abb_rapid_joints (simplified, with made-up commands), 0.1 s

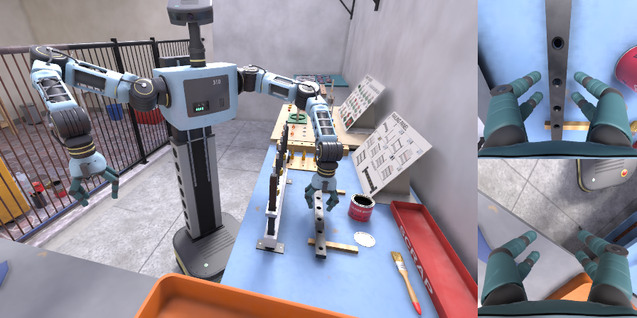R joints 43 126 -58 130 105 -67 -71, 272 -459 222, 0 0 -100, 18 98 0, 59, tips 19 -38 131, 19 37 131, -19 37 131, -19 -37 131. L joints 80 30 -106 67 -89 67 77, 554 201 50, -1 -1 -100, 76 65 -2, 48, tips 19 32 131, 19 -32 131, -19 -32 131, -19 31 131. Torso joints 693. Base. Camera 955 -427 618, -73 49 -47, 57 82 -3
T_ROB_R: MoveAbsJ [43.0,125.7,-58.4,129.5,105.0,-67.2,-71.4], v10, fine, tool0;
T_ROB_R: g_MoveTo 59.0;
T_ROB_R: Set_thumb [18.6,-37.8,131.4];
T_ROB_R: Set_index [18.6,37.4,131.3];
T_ROB_R: Set_middle [-18.6,37.4,131.3];
T_ROB_R: Set_ring [-18.6,-37.4,131.3];
T_ROB_L: MoveAbsJ [79.9,30.5,-106.0,66.7,-89.0,67.2,77.3], v10, fine, tool0;
T_ROB_L: g_MoveTo 47.6;
T_ROB_L: Set_thumb [18.6,32.1,131.2];
T_ROB_L: Set_index [18.6,-31.7,131.3];
T_ROB_L: Set_middle [-18.6,-31.6,130.9];
T_ROB_L: Set_ring [-18.6,31.5,131.3];
Set_torso [692.7];
Set_base [0.0,0.0,0.0];

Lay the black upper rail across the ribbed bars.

T_ROB_R: g_MoveTo 59.2;
T_ROB_R: Set_thumb [18.6,-38.0,131.4];
T_ROB_R: Set_index [18.6,37.8,131.3];
T_ROB_R: Set_middle [-18.6,37.8,131.3];
T_ROB_R: Set_ring [-18.6,-37.8,131.3];
T_ROB_L: MoveAbsJ [77.4,28.7,-106.3,63.4,-89.4,65.2,76.2], v150, fine, tool0;
T_ROB_L: g_MoveTo 47.9;
T_ROB_L: Set_thumb [18.6,32.5,131.2];
T_ROB_L: Set_index [18.6,-32.0,131.3];
T_ROB_L: Set_middle [-18.6,-31.9,130.9];
T_ROB_L: Set_ring [-18.6,31.8,131.3];
